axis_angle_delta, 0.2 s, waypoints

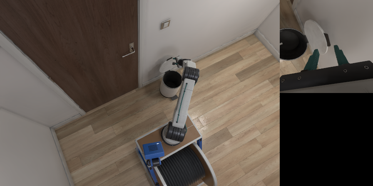R 881 -484 717, 64 1 -77, 77 -3 64, 44. Camera 162 314 2413, 31 -17 -93, -46 -89 1

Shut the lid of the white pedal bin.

position: 2.0 -0.8 -2.7; rotation: -0.88 0.03 -0.47 1.4
